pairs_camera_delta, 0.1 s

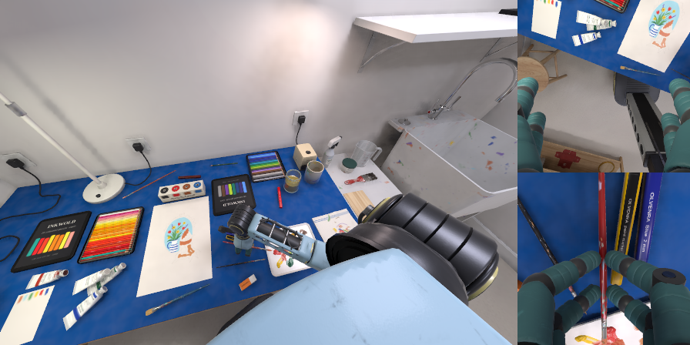R -49 282 671, 0 66 76, 19 -74 64, 3, tips 19 -10 131, 19 9 131, -19 10 131, -19 -10 131. L -503 76 206, 0 66 75, 83 -42 37, 112, tips 19 66 131, 19 -66 131, -19 -66 131, -19 66 131. Base. Head -34 49. Camera 730, 0 -66 -75

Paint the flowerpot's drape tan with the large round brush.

R: position x=+4 y=-10 z=+8 rotation rx=+0.0 ry=+3.2 rz=+3.5 grip=-3 thumb thumb_x=+0 thumb_y=+2 thumb_z=-1 index index_x=+0 index_y=-4 index_z=-1 middle middle_x=+0 middle_y=-5 middle_z=-2 ring ring_x=+0 ring_y=+6 ring_z=-3 | L: position x=+0 y=+0 z=+0 rotation rx=+0.0 ry=-0.1 rz=+0.0 | base forward=+0 left=+0 turn_left=+0.0
